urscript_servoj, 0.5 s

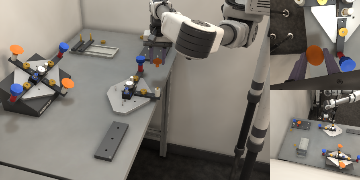R joints -76 104 82 143 -105 -83 13, 530 9 971, 0 0 -100, 98 18 0, 36. Torso joints 653. Base. Camera 289 1085 1573, 25 -79 -56, -96 -29 -1
servoj([-1.3201, 1.8232, 1.4294, 2.4934, -1.8350, -1.4490, 0.2184])
rq_move(171)
set_torso([0.653])
set_base([0.000, 0.000, 0.0000])

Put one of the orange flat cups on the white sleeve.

servoj([-1.6527, 1.7615, 1.4237, 2.5162, -1.8015, -1.5027, 0.5240])
rq_move(178)
